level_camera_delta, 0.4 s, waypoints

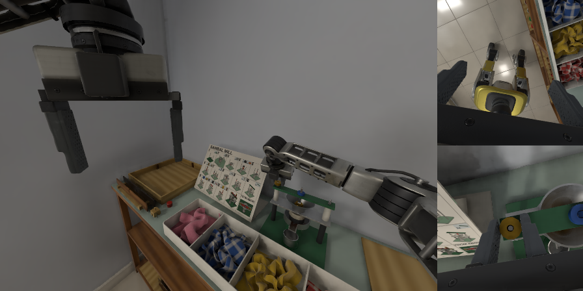R 253 332 544, 31 87 39, 78 0 -62, 28. L -118 74 185, 0 100 0, 96 0 29, 110. Base. Camera 1389, 0 30 95, 100 0 0

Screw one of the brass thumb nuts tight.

R500502500499500501514 L500500500 B500500500
